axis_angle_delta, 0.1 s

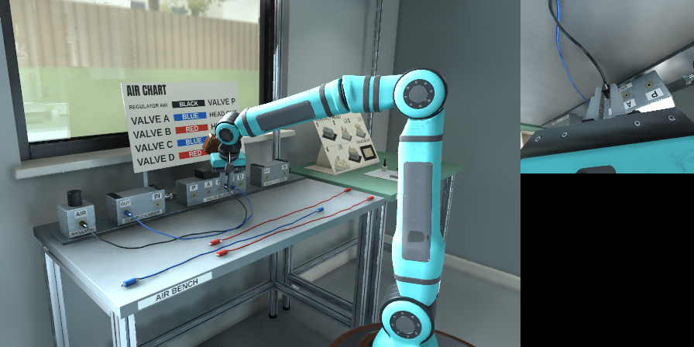R 683 105 103, 35 -21 -91, 50 87 -1, 13. Camera -278 1014 483, 64 -73 -25, -75 -66 1

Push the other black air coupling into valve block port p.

position: 2.3 3.1 -1.0; rotation: 0.04 -0.01 1.00 12.0; gripper: 0.0
